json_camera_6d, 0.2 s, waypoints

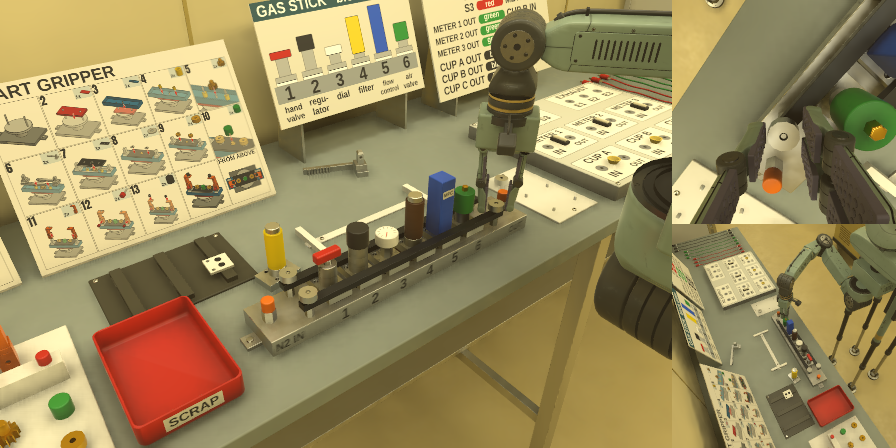R 255 -42 866, 4 83 55, -96 -12 25, 28. Base. Camera 526, -4 -84 -55
{"arm": {"position": [0.255, -0.042, 0.866], "rotation": [-0.274, 0.539, -0.797, -0.961, -0.120, 0.249], "gripper": 0.028}, "base": [0.000, 0.000, 0.000]}

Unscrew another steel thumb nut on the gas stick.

{"arm": {"position": [0.255, -0.042, 0.866], "rotation": [-0.686, 0.423, -0.593, -0.727, -0.353, 0.589], "gripper": 0.028}, "base": [0.000, 0.000, 0.000]}
